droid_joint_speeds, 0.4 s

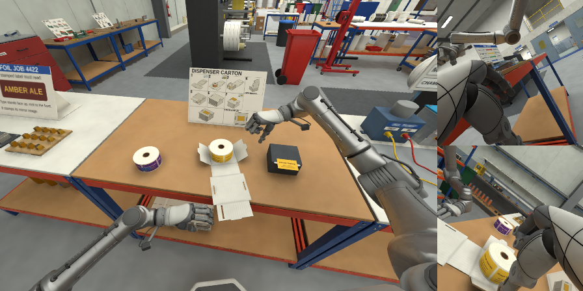R joints 41 48 -20 92 118 -77 -58, 625 -186 990, -2 50 -87, -4 87 50, 40, tips 9 -10 133, 23 45 69, 7 47 80, -11 43 71. L joints 5 39 -37 120 101 -44 -61, 375 26 785, -6 -67 -74, -12 74 -67, 78, tips 9 8 134, 24 -86 135, 6 -86 136, -11 -86 131. Torso joints 724. Base. Camera 137 -8 1427, 72 -7 -69, -9 -100 0

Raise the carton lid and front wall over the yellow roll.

[0.00, 0.00, 0.00, 0.00, 0.00, 0.00, 0.00, 0.61, 0.000, 0.000, 0.000, 0.000, 0.000, 0.000, 0.000, 0.000, 0.000, 0.000, 0.000, 0.000, 0.09, -0.18, -0.15, -0.07, -0.23, 0.10, 0.15, 0.25, 0.000, 0.000, 0.000, 0.000, 0.000, 0.000, 0.000, 0.000, 0.000, 0.000, 0.000, 0.000, 0.000, 0.000, 0.000, 0.000]
